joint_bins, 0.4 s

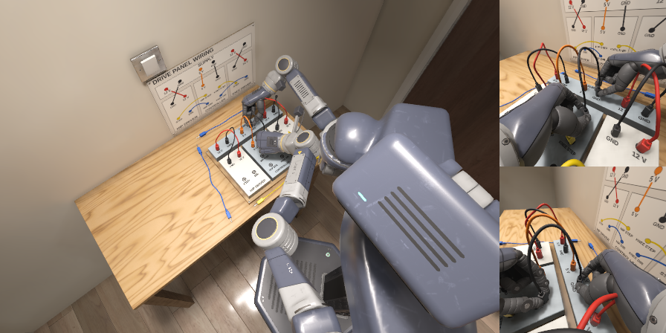R joints 93 45 -48 68 83 -98 -40, 358 -480 60, -3 53 -85, 98 17 7, 0, tips 17 40 122, 16 60 126, 7 45 63, -10 43 56, -22 42 51. L joints -66 65 -65 35 4 -72 130, 295 -427 60, 15 -54 -83, -98 -17 -7, 0, tips 20 -43 122, 16 -62 125, 7 -45 63, -11 -43 56, -22 -42 51. Torso joints 553. Base. Camera 209 147 957, 12 -44 -89, -98 -20 -3

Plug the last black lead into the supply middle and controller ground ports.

128 129 129 130 128 127 130 1 128 128 128 128 128 128 128 128 128 128 128 128 128 128 128 127 126 140 130 119 126 124 0 128 128 128 128 128 128 128 128 128 128 128 128 128 128 128 128 128 128 128
